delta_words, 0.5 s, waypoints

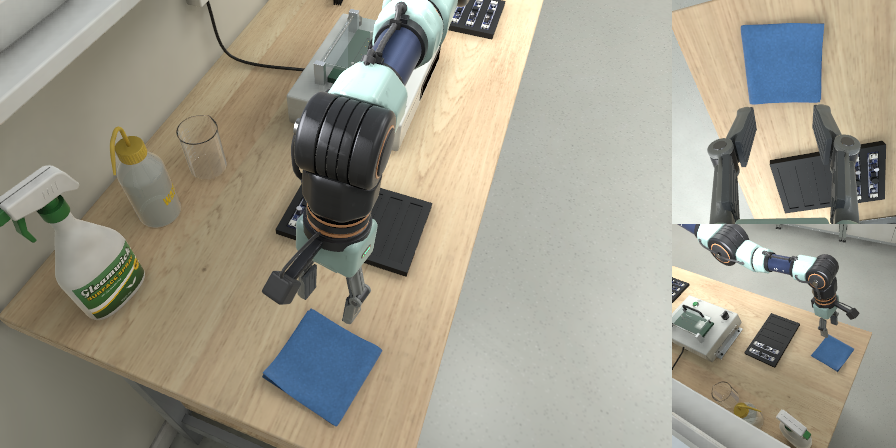R -13 541 283, -8 99 -13, -85 0 53, 50. Base. Camera 703, -1 81 59, 100 1 0

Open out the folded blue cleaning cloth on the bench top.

R left 1 down 150 tipaway 0 B500500500
